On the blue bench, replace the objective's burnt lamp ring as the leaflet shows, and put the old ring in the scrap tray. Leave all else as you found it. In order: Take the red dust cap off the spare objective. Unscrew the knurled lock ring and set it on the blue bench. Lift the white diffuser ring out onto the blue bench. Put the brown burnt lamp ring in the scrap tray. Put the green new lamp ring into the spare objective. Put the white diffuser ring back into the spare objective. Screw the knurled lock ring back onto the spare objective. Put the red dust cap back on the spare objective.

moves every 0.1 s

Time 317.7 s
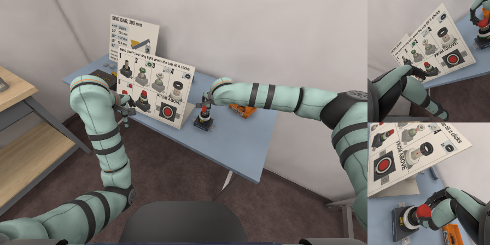C553 R527620365500600500486500599027t513519604i519559605m503558605e594561305 L453599336500600500500500400081t513510603i518411604m503410605e454615273 E500550

R500502499
R499502498
R499502498
R499501499
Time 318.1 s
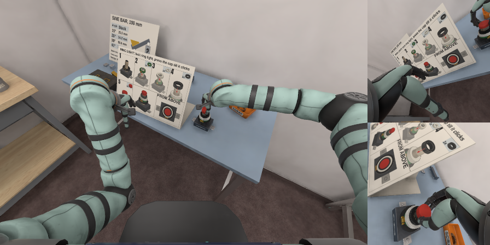C553 R527622365500600500486500599027t513519604i519559605m503558605e594562305 L453599336500600500500500400081t513510603i518411604m503410605e454615273 E500550

R500501499
R500502499
R500502499
R499501499
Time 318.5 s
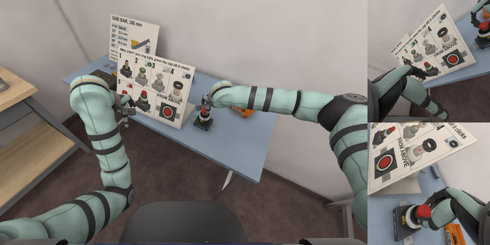C553 R527623365500600500486500599027t513519604i519559605m503558605e594562305 L453599336500600500500500400081t513510603i518411604m503410605e454615273 E500550

R499500499
R500500499
R500501499
hold
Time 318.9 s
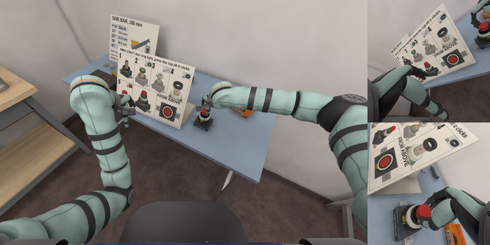C553 R527624365500600501486499599027t513519604i518559605m503558605e593563305 L453599336500600500500500400081t513510603i518411604m503410605e454615273 E500550

R499501499
R499502499
hold
R500503499
hold
R500504498
hold
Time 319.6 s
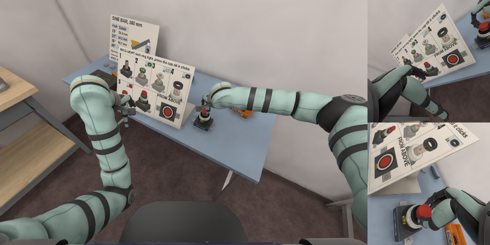C552 R527624365500600501486499599027t513519604i518559605m503558604e593563305 L453599336500600500500500400081t513510603i518411604m503410605e454615273 E500550

hold
R499503499
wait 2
R499502499
hold
R500501499
R500500499
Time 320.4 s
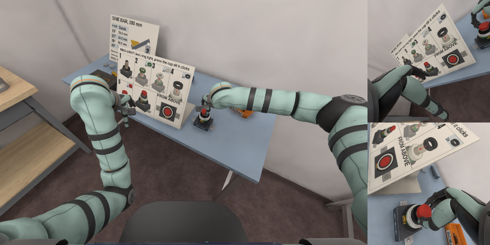C552 R527624365500600501486499599027t513519604i518559605m503558604e593563305 L453599336500600500500500400081t513510603i518411604m503410605e454615273 E500550

R499499499
hold
R499498499
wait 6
R499498499
hold
R499497499
hold
hold
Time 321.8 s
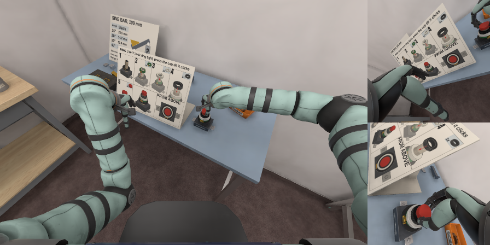C553 R527624365500600500486500599028t513518604i518559605m503558605e593563305 L453599336500600500500500400081t513510603i518411604m503410605e454615273 E500550

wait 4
Rt502514497i499490498m501496499
R499498499t500501500i500499500m500499500
Rt500499500i500501500m500501500
Rt500499500i500502500m500502500
Rt500499500i500502500m500502500
Rt500498500i500503500m500503500
Rt500492500i500508500m500508500
R500499499t500490500i500509500m500510500
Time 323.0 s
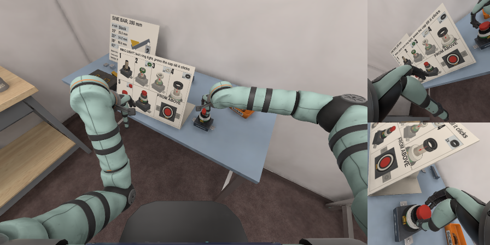C553 R527624365500600500486500599040t513512604i518566605m503565605e593563305 L453599336500600500500500400081t513510603i518411604m503410605e454615273 E500550

Rt500493500i500506500
Rt500497500
Ri499501500
hold
R500498499t500498500i500503500m501502500
R500494499t500493500i500508500m501508500
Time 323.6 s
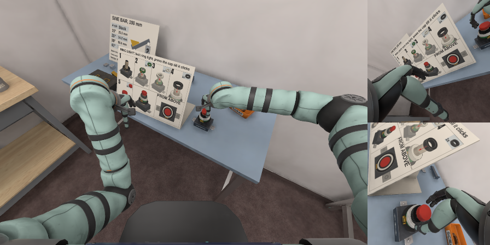C553 R527624365500600500486500599051t512507604i518570605m503571605e593563305 L453599336500600500500500400081t513510603i518411604m503410605e454615273 E500550

R500490499t500487500i500513500m500513500
R501483498t500484499i500515499m500517500
R501476496i500512499e504483501
R503470494
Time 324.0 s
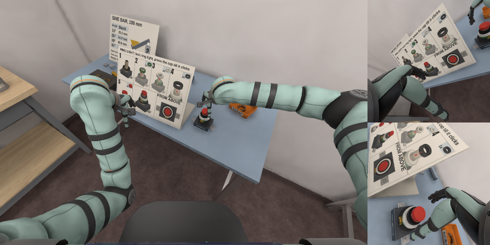C553 R527619364500600501486499599079t512493604i518585605m503586605e595558305 L453599336500600500500500400081t513510603i518411604m503410605e454615272 E500550

R506468492
R510471487499501500500
R513475481
R516482476500502500500
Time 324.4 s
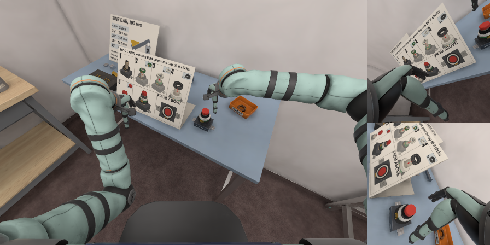C553 R531606360500600500487500599081t512490603i518588605m504590605e601550302 L453599336500600500500500400081t513510603i518411604m503410605e454615273 E500550

R518488474500502499500
R519491473499502499500
R519493472499502500500
R519494472499503500500
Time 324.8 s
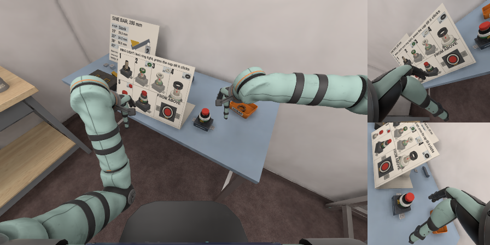C553 R540601347500600501490499600081t512490603i518588605m504590605e611546295 L453599336500600500500500400081t513510603i518411604m503410605e454615273 E500550

R519494472
R517495475499502500500
R515497479
R511498485499501499500
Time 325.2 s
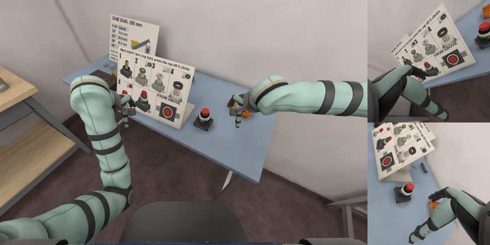C553 R548600337500600501493499600081t512490603i518588605m504590605e619543287 L453599336500600500500500400081t513510603i518411604m503410605e453615273 E500550

R506498490
hold
hold
R499499499
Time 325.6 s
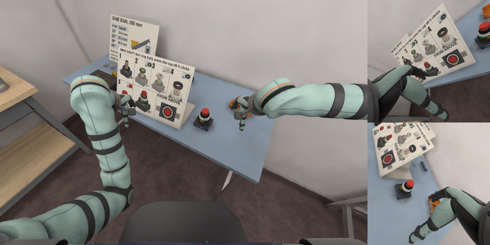C553 R549599335501600500494500600081t512490603i518588605m504590605e620542285 L453599336500600500500500400081t513510603i518411604m503410605e453615273 E500550

hold
hold
hold
hold
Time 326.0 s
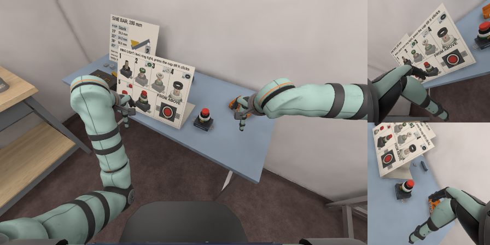C553 R549600335501600500494500600081t512490603i518588605m504590605e620542285 L453599336500600500500500400081t513510603i518411604m503410605e453615273 E500550

R499498499
hold
hold
hold
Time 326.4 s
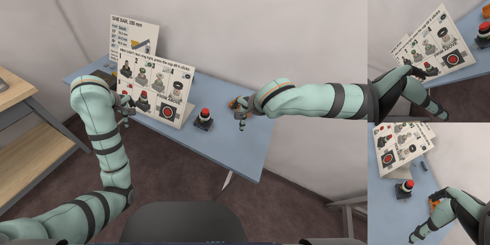C553 R549599335501600500494500600081t512490603i518588605m504590605e620542285 L453599336500600500500500400081t513510603i518411604m503410605e453615273 E500550

done
